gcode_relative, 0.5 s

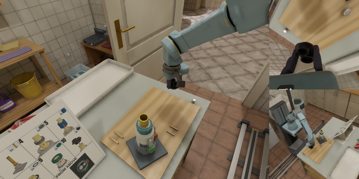R 607 -146 171, 0 0 -100, 48 88 0, 41. Camera 411 306 603, 50 -54 -68, -79 -61 -9

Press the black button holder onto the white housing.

G91 G1 X-8.1 Y46.8 Z32.4 A0.1 B-0.1 C20.1 S31.5
